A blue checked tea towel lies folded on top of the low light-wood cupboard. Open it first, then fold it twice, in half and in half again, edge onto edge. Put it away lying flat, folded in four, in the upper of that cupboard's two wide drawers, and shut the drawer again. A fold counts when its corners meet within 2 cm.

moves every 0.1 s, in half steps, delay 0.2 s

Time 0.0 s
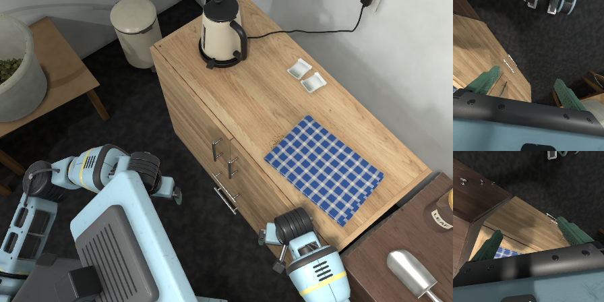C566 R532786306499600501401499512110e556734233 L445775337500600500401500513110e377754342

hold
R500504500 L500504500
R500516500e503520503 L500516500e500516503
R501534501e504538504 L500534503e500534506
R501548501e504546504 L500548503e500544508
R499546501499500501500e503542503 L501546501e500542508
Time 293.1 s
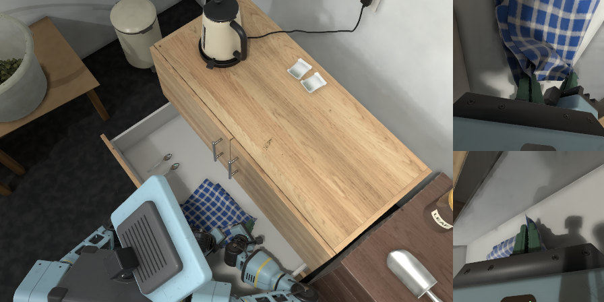C566 R517927356535561571552551431003e555865272 L487924334536592516571462559003e391874336

R509514492 L507508493500500503500
hold
hold
hold
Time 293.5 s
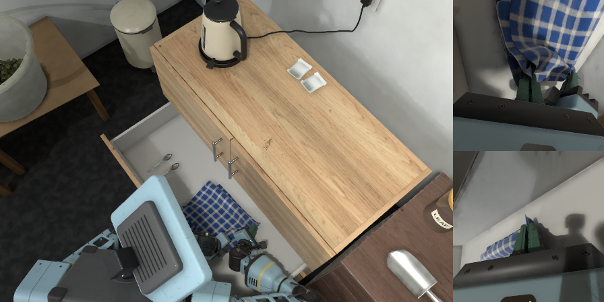C566 R520932353534561571552551431003e556863270 L490928331533593514573465559003e396874333

R505508490
R509516480 L500500500
R512518478501500501500
R511518479
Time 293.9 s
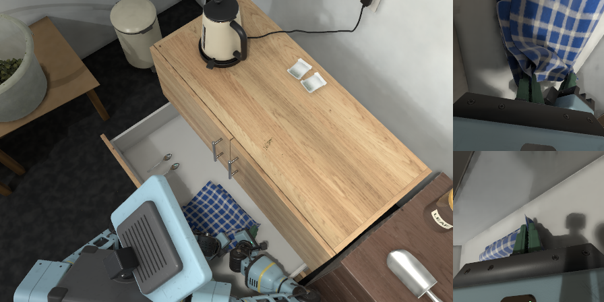C566 R521933351534562571552550431003e556863270 L490928331533593515573465559003e396874333

R511518479
R509516483
R506510489
hold
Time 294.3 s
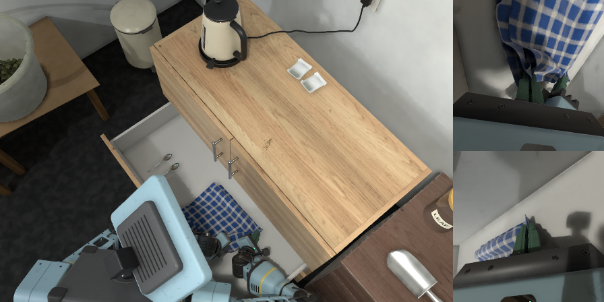C566 R523937347533561572552551432003e557862267 L490928331533593515573465559003e396874333

hold
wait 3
L504506493493500498500
L507512488486500494500
L509512483485500492500
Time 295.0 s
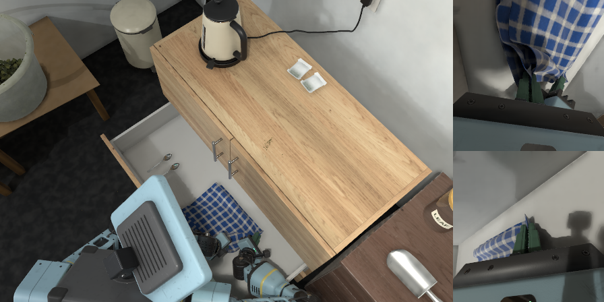C566 R524938346533561572552551432003e557862266 L490928331533593515573465559003e396874333

L508510485486500494500
L505506490
hold
hold
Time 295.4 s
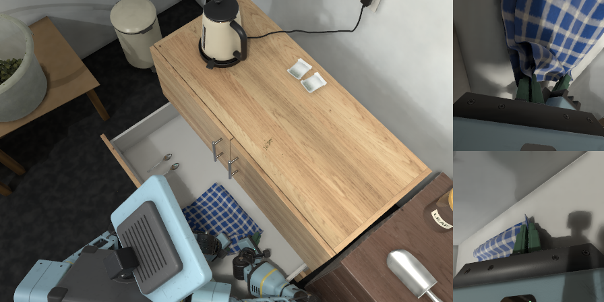C566 R524938346534561572552551432003e557862266 L492930328536593506572468562003e395877331

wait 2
L500500500499500499519
hold
L500500500500500500500
hold
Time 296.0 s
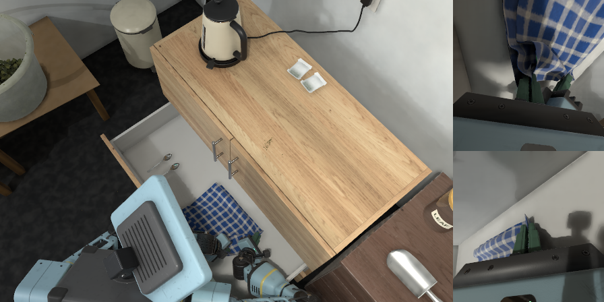C566 R524938346534561572552551432003e557862266 L492931327537593504571469563003e395877331

hold
hold
L500496500
L497490500
L492482500
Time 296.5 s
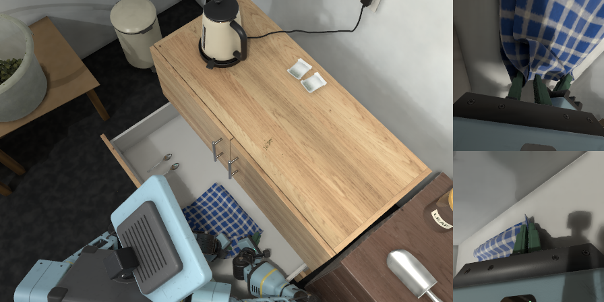C566 R524938346533561572552551432003e557862266 L492931327538593504571468563022e395877331

L489474500e491490517
L487468498
L484462498
L483458497
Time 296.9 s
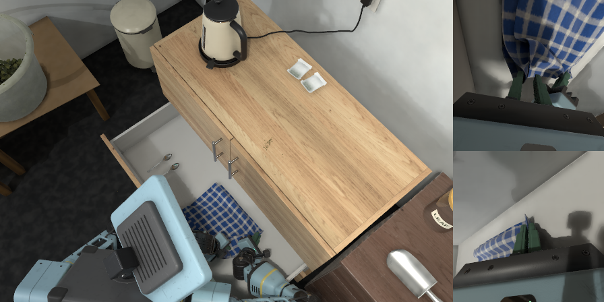C566 R524938346533561572552551432003e557862266 L490927327538593504571468563022e393876333

L484458498
L486464500
L487470498
L490480498
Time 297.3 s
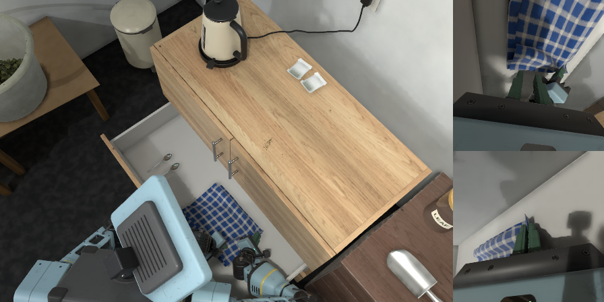C566 R524938346533561572552551432003e557862266 L487918326538593504571468563022e391874337

hold
hold
hold
hold
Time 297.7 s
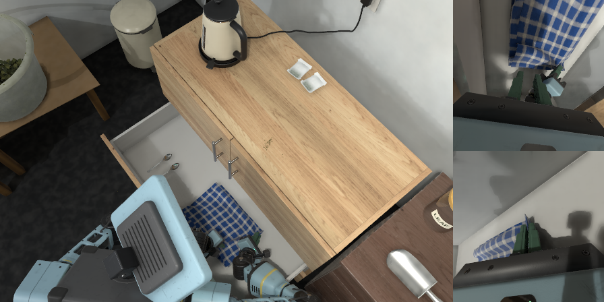C566 R524938346534561572552551432003e557862266 L485913326538593504571468563022e390873338

hold
L489496521
L479494545
L468492565
L459490577501500499500
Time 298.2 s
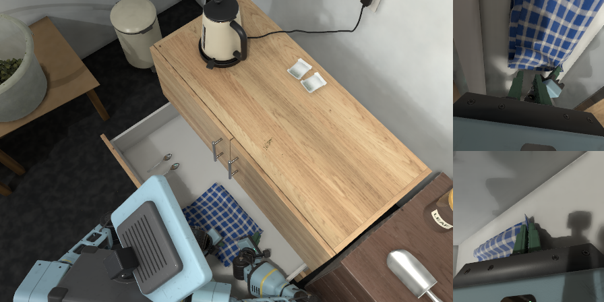C566 R524938346533561572552551432003e557862266 L483913329537593504571468563022e389873339

L456490585
L455492586500500497500
L453500585499500496500e444488522
L451508582497498494500e443492518
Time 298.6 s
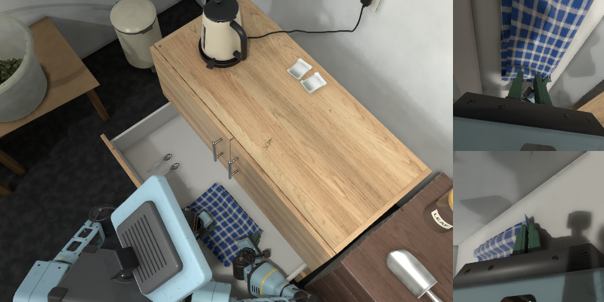C566 R524938346533561572552551432003e557862266 L475911346538592505571467563022e379870345

L449514580496498493500
L449518578495500491500
L452520572493500493500
L458516564495498494500
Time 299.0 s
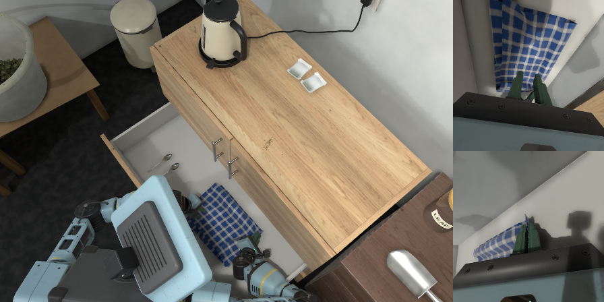C566 R524938346533561572552551432003e557862266 L464912364543590503569465564022e367869349

L472512546497498494500
L482508528
L493502512
L497500506500500500500
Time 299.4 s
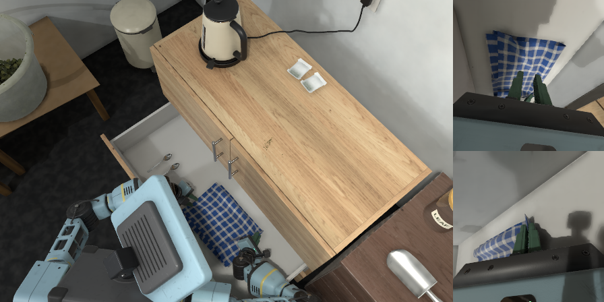C566 R524938346533561572552551432003e557862266 L457915376547588500567465566022e359870349

hold
hold
R501498499499500501516
R504496496
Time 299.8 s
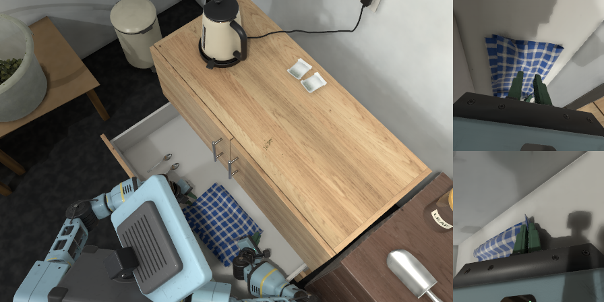C566 R524938346534561572552551432003e557862266 L456916377547588500567465566022e359870349

R507494496
R504492493
R500488492
R495484489
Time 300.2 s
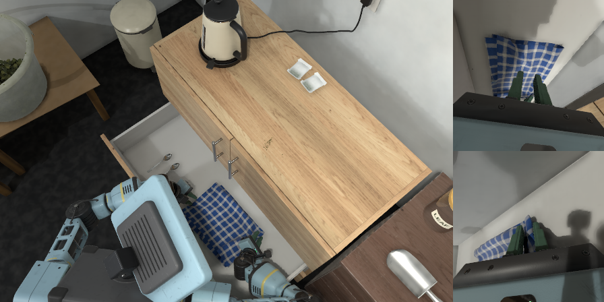C566 R525937345533562571552551431019e558861265 L456916377547588500567465566022e359870349

R492478483
R489470477
R487464471
R485462470
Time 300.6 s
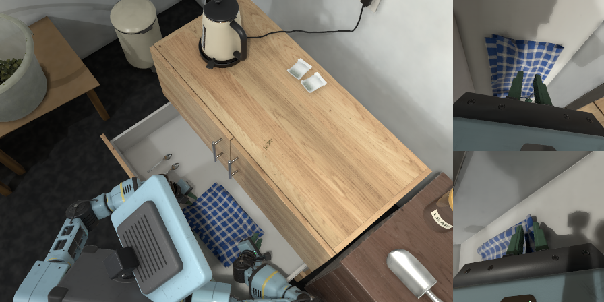C566 R523933342533562571552551431019e559859264 L456916377547588500567465566022e359870349

R487464471
R488468476
R491476481
R495482486
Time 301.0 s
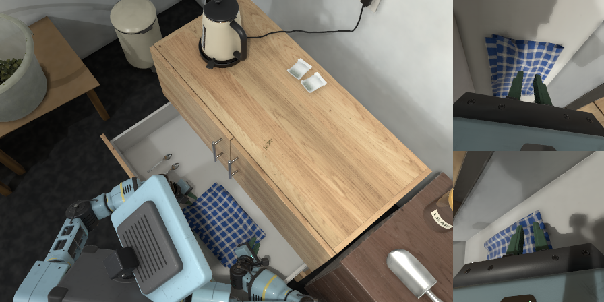C566 R520925335533562571552551431019e561854261 L456916377547588500567465566022e359870349

hold
R499498499
hold
hold
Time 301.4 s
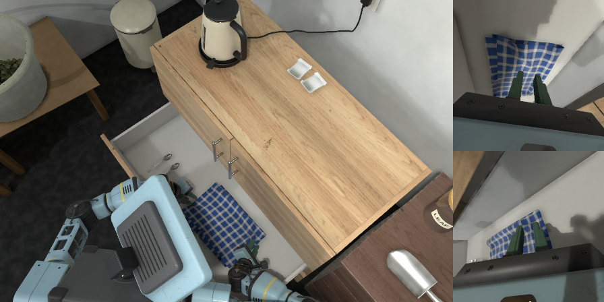C566 R519921333533562571552551431019e561852260 L456916377547588500567465566022e359870349

R497508520500500500496
R494518541500500500490
R491524555499500499500
R491526561499500499491e480540538
R489528565499500499500
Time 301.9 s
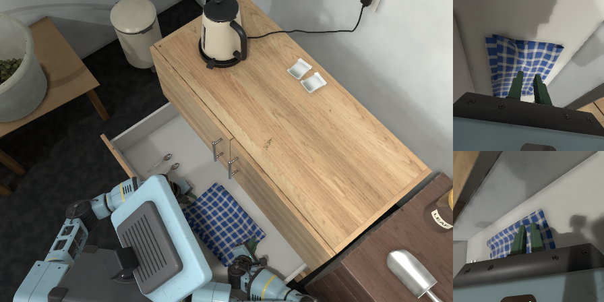C566 R519923337533562571552551431009e560855262 L456916377547588500567465566022e359870349

R491528561497500497500
R490524548
R492520538
R491520531
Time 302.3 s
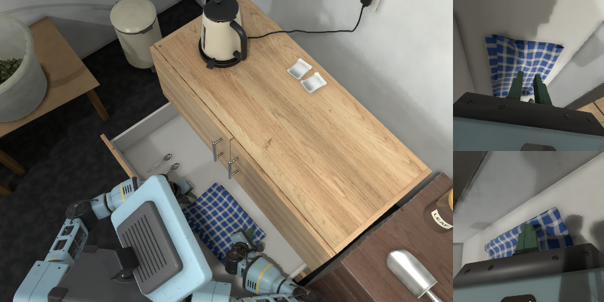C566 R517929349534562570553550431000e556864270 L456916377547588500567465566022e359869349

R492520527499500499500
R494518525
R492516521497500500500
R494510511
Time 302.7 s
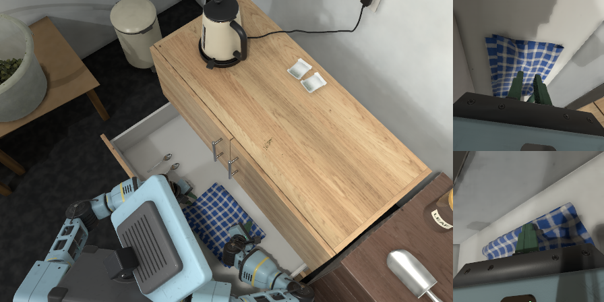C566 R515934358535563570553548430000e552870275 L456916377547588500567465566022e359869349

hold
R500500500
hold
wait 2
R500502500
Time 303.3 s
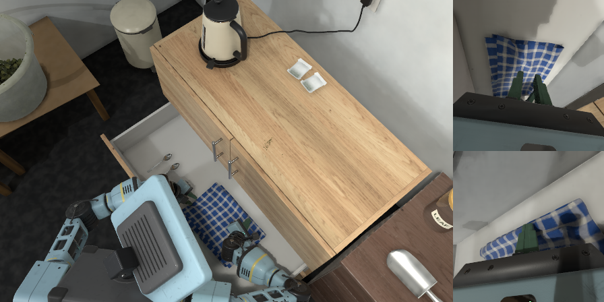C566 R514936361535563569553547430000e550872277 L456916377547588500567465566022e359869349

R500504500
R500504500
R500504500
R500504500
R500504500
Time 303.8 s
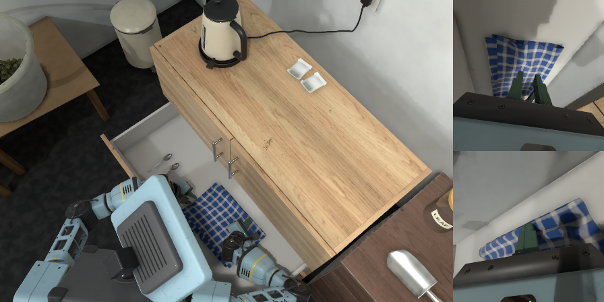C566 R514937361535563569553547430000e550872277 L456916377547588500567465566022e359869349

R500504500
R501504499
R503504497
R504502496
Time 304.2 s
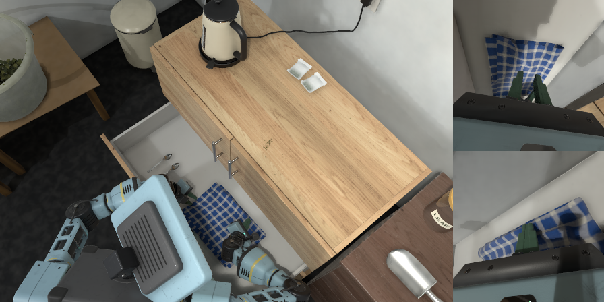C566 R514938361535563569553547430000e550872277 L456916377547588500567465566022e359869349

R506502495
R506502495
R504504496
R504504496
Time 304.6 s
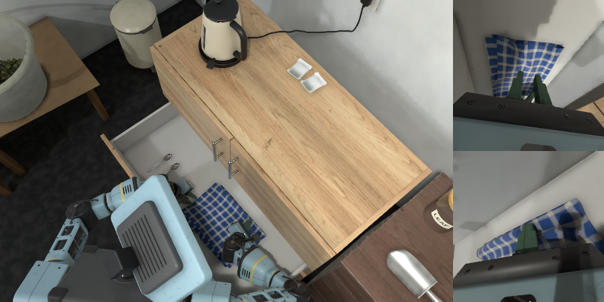C566 R515938360535563569553547430000e550872276 L456916377547588500567465566022e359869349

R506504495
R506502495
R504502496
R503502497
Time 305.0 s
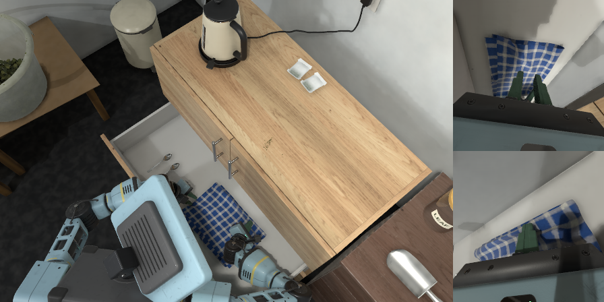C566 R516939359535563569553547430000e550872275 L456916377547588500567465566022e359869349

R503502497
hold
hold
hold
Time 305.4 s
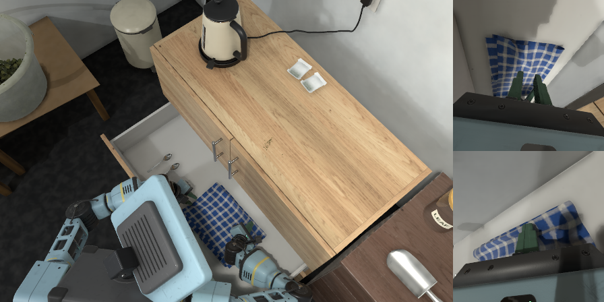C566 R517939358535563569553547430000e551871275 L456916377547588500567465566022e359869349

R500502500
hold
R500504500
hold
R500504500
hold
R500504497
R502504496
R504504493
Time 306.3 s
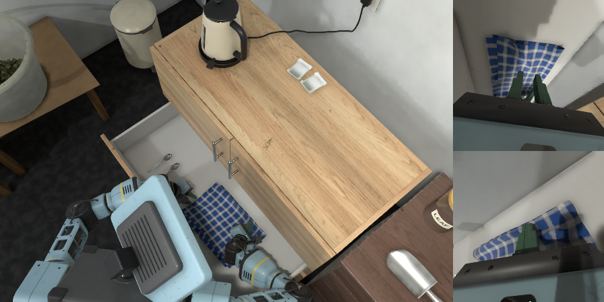C566 R517940358535563569553547430000e551871275 L456916377547588500567465566022e359869349

R506504492
R506504495
R506504495
R507504493
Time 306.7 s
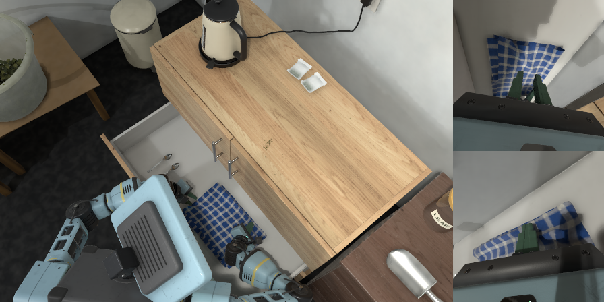C566 R517940357535563569553548430000e551871274 L456916377547588500567465566022e359869349

R507504493
R506504495
hold
hold
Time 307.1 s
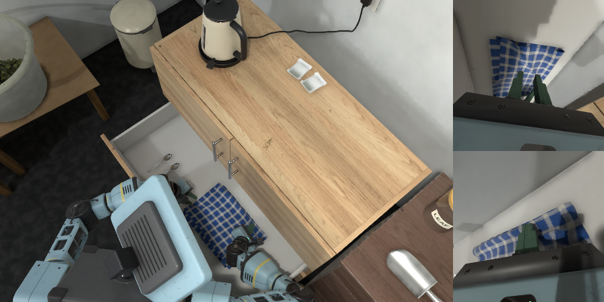C566 R518940357535563569553548430000e552870273 L456916377547588500567465566022e359869349

hold
L504512502500502511513
L508524503501504521532
L511532503502504528500
